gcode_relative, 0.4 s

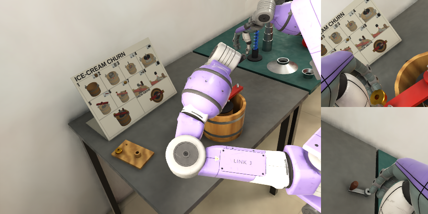R 661 -269 961, 0 0 -100, 97 -26 0, 47, tips 15 16 124, 24 77 125, 7 78 125, -10 40 66. L 517 143 990, 0 0 -100, -100 -1 0, 19, tips 14 -31 124, 24 -66 125, 6 -63 125, -10 -43 55. Base. Camera -19 678 1557, 66 -44 -61, -64 -76 -14

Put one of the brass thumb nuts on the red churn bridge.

T1 G91 G1 X0.0 Y0.0 Z0.0 A0.0 B0.0 C0.0 S46.8
T2 G91 G1 X-0.9 Y0.7 Z-15.0 A0.0 B0.0 C0.0 S3.8
T2 M100 (index) -0.9 1.4 -0.4
